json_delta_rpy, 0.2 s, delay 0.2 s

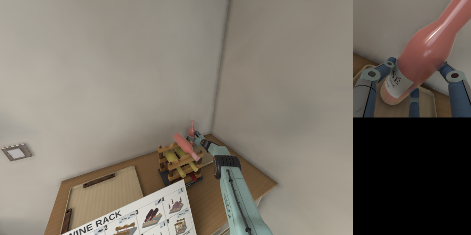R 816 -380 98, 97 0 -23, 0 -100 0, 71, tips 0 -40 154, 34 28 154, -37 28 153. Base. Camera 52 168 743, 80 -41 -44, -45 -89 0

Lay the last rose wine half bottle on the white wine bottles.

{"arm": {"position": {"x": -5.9, "y": 9.8, "z": 43.4}, "rotation": {"roll": -6.5, "pitch": 3.1, "yaw": 1.7}, "grip": 0.39}}
